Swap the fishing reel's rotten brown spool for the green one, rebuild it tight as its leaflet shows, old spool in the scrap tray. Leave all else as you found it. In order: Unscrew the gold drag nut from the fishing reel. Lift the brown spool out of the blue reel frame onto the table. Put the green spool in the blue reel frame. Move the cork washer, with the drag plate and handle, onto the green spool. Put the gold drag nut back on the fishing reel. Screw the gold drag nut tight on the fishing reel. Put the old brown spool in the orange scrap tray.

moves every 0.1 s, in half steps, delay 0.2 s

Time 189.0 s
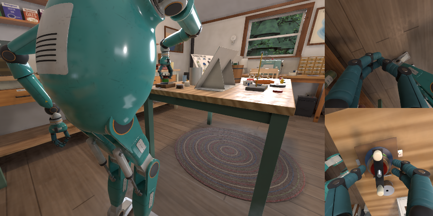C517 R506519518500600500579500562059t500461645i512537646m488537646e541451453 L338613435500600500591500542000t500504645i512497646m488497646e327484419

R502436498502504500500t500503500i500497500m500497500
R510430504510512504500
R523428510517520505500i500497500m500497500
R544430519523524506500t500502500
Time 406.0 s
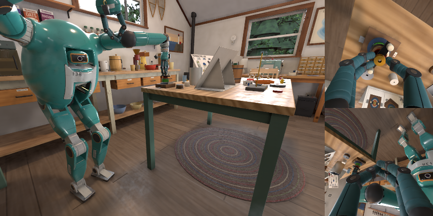C517 R450468413504584554402513487000t500496644i512503646m488503646e388453352 L504513518500600500526500597024t500523646i512483646m488482646e451461466

L500500500498398500500t500499500e500494500
L502500500498396500500
L500500502498396500500i500499500
L498500502498396498500e500494498
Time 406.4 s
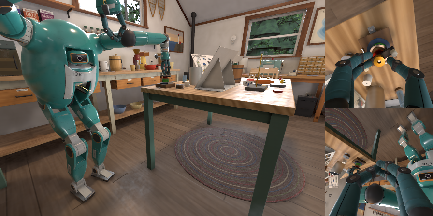C517 R450468413504584554402513487000t500496644i512503646m488503646e388453352 L504513518500600500451500587032t500526645i512477646m488477646e450460466

L500500500498396498500
L500500498498396500500
L502498500498396500500e500494500
L500500500498396500500
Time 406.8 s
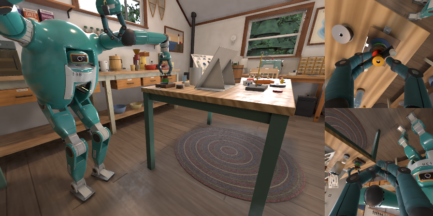C517 R450468413504584554402513487000t500496644i512503646m488503646e389453352 L504513518500600500403500525031t500525645i512477646m488477646e450459466

L500500500498396498500
L500500500500398498500e498496498
L500500500498396500500
L500500500498396500500
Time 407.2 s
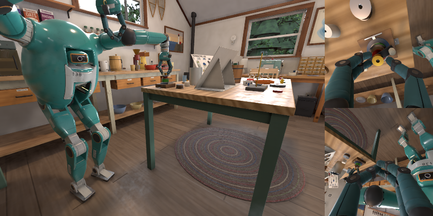C517 R450468413504584554402513487000t500496644i512503646m488503646e389453352 L504513518500600500414500449031t500525645i512477646m488477646e450459466

L500500500498398500500e498496500
L500500500498396498500
L500500500500396498500
L500502500500396500500e500496498
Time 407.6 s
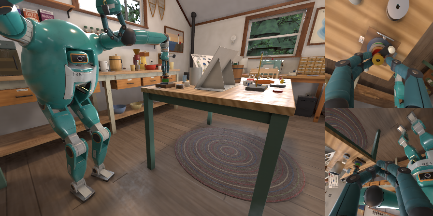C517 R450468413504584554402513487000t500496644i512503646m488503646e388453352 L504513518500600500476500403031t500525645i512477646m488477646e450458466

L500498500498396500500
L500498500498396498500
L500500500498396498500e498496500
L500502500498396500500
